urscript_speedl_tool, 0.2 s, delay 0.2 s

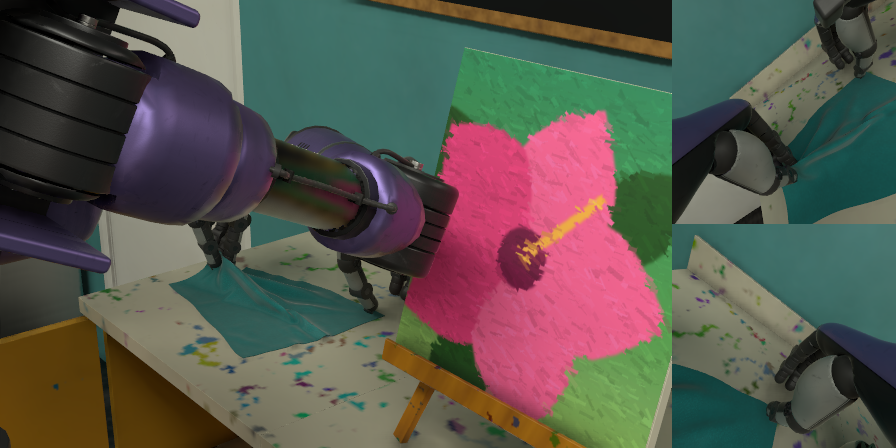R 71 791 1744, 12 99 9, 80 -14 59, 39, tips 26 49 218, 37 113 220, 7 114 220, -22 114 213, -48 118 191. L -224 763 1864, 0 100 0, -81 0 -59, 0, tips 26 -68 218, 37 -91 221, 7 -88 219, -22 -88 213, -48 -91 191. Camera 824, -1 36 93, 100 2 0

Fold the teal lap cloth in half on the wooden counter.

speedl(in_tool([-0.002, -0.177, -0.079, 0.23, 0.01, 0.00]), a=5) # right
rq_move(197) # right
set_thumb([0.001, 0.005, 0.000]) # right
set_index([0.000, 0.000, 0.000]) # right
set_middle([0.000, 0.000, 0.000]) # right
set_ring([0.000, 0.000, 0.000]) # right
set_little([0.000, 0.000, 0.000]) # right
speedl(in_tool([0.000, 0.000, 0.000, 0.00, 0.00, 0.00]), a=5) # left
rq_move(255) # left
set_thumb([0.000, 0.000, 0.000]) # left
set_index([0.000, 0.000, 0.000]) # left
set_middle([0.000, 0.000, 0.000]) # left
set_ring([0.000, 0.000, 0.000]) # left
set_little([0.000, 0.000, 0.000]) # left
